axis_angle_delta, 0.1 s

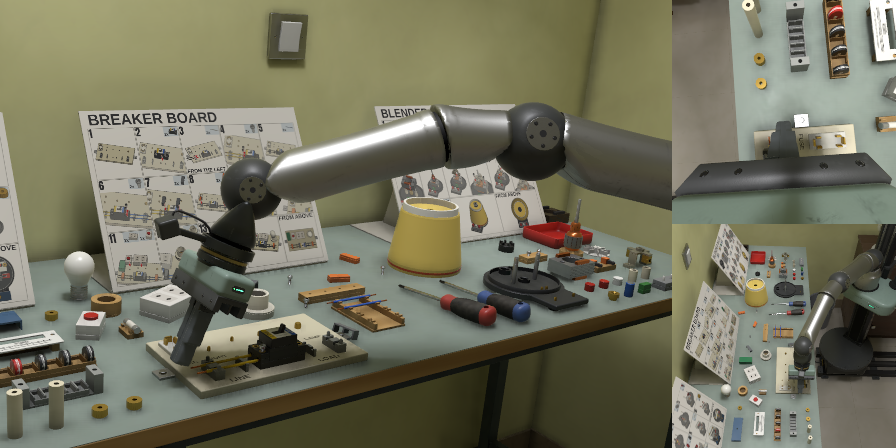R 825 143 40, 29 25 -92, 65 -76 0, 0. Camera 601 1122 500, 5 -96 -27, -99 -7 9

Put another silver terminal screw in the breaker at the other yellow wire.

position: -0.1 -0.4 2.6; rotation: -0.67 0.74 0.00 1.5; gripper: 1.6
